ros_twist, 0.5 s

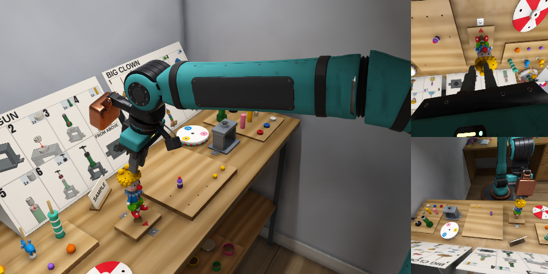R 628 260 176, 27 12 -96, -44 90 -1, 19. Camera 50 528 645, 65 -54 -54, -64 -77 -1

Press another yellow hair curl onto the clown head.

twist: {linear: {x: -0.026, y: -0.153, z: -0.018}, angular: {x: 0.00, y: 0.00, z: -0.11}}
gripper: {position: 0.026}
